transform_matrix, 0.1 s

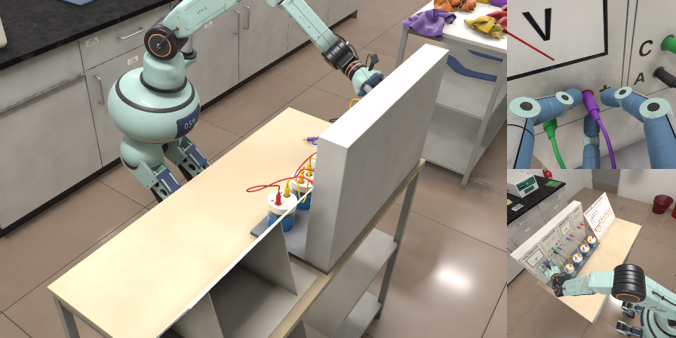R 740 10 216, 87 -42 -25, -49 -66 -57, 24, tips 0 -20 147, 17 10 147, -17 10 147. Base. Camera 994 -1332 984, -36 70 -61, 88 48 2
matrix: -0.070 -0.487 0.870 0.740 -0.617 -0.665 -0.422 0.010 0.784 -0.566 -0.254 0.216; gripper: 0.024; thumb: 0.000 -0.020 0.147; index: 0.017 0.010 0.147; middle: -0.017 0.010 0.147
base: 0.000 0.000 0.000

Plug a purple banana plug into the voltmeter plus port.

matrix: -0.070 -0.487 0.871 0.737 -0.616 -0.665 -0.422 0.011 0.784 -0.566 -0.254 0.216; gripper: 0.028; thumb: 0.000 -0.022 0.147; index: 0.019 0.011 0.147; middle: -0.019 0.011 0.147
